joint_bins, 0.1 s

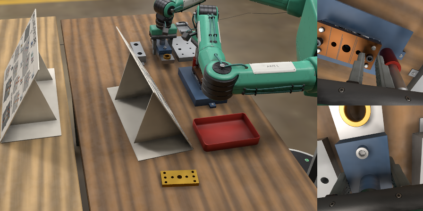R joints 91 26 -95 76 -88 85 -64, 701 -143 28, 0 0 -100, 92 39 0, 56. L joints 89 22 -83 104 90 -97 -64, 524 17 89, 0 0 -100, 56 -83 0, 20. Torso joints 521. Camera 508 1461 958, 9 -79 -61, -99 -16 5

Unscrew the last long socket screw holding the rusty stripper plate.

128 128 128 128 128 128 128 106 128 128 129 128 128 127 92 45 127
